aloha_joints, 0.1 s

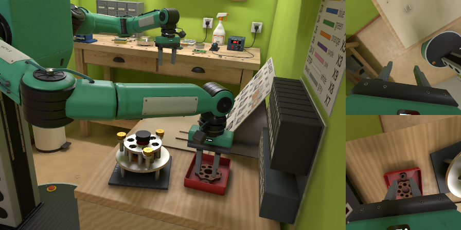R joints 80 28 -85 63 -99 86 -50, 744 -220 56, 0 0 -100, -100 7 0, 33. L joints 52 75 -41 117 87 -105 -7, 470 429 184, 0 0 -100, -70 -71 0, 60. Torso joints 600. Camera 766 -878 503, -17 90 -41, 98 21 6
[0.907, 1.305, -0.712, 2.047, 1.518, -1.833, -0.118, 0.55, 1.389, 0.485, -1.484, 1.106, -1.719, 1.495, -0.881, 0.30, 0.600]

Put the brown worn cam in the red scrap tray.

[0.907, 1.304, -0.712, 2.047, 1.518, -1.833, -0.118, 0.55, 1.440, 0.508, -1.468, 1.143, -1.695, 1.555, -0.871, 0.32, 0.600]
